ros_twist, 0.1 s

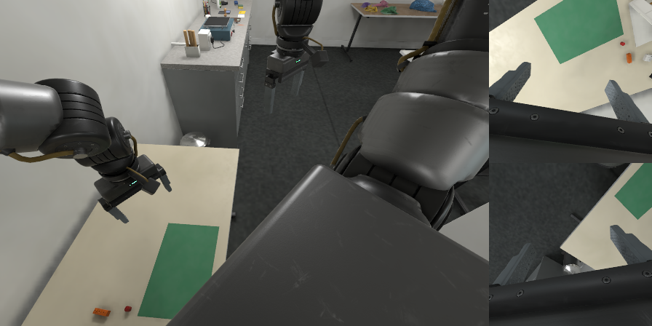R 360 -479 548, 0 0 -100, 0 100 0, 110. L 454 -67 404, 0 0 -100, 0 100 0, 110. Base. Head -47 50. Camera 105 -59 846, 44 -47 -76, -73 -69 0

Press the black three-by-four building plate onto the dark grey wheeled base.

right_twist: {linear: {x: 0.000, y: 0.000, z: 0.000}, angular: {x: 0.00, y: 0.00, z: 0.00}}
right_gripper: {position: 0.110}
left_twist: {linear: {x: 0.000, y: 0.000, z: 0.000}, angular: {x: 0.00, y: 0.00, z: 0.00}}
left_gripper: {position: 0.110}
cmd_vel: {linear: {x: 0.166, y: 0.004}, angular: {z: 0.60}}
head: {pan: 0.00, tilt: 0.00}
